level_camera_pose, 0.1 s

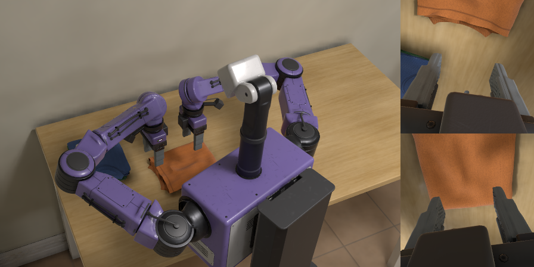R 12 1328 1319, 0 100 -1, -51 1 86, 62. L -110 1329 1247, 0 100 0, 51 0 -86, 62. Base. Camera 1466, 2 70 71, 100 -3 0
R503832580500600499449501586062 L472832562500600500551500414062 B500500500

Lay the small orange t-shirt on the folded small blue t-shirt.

R500833582500600499435501576062 L473833559501600499565499424062
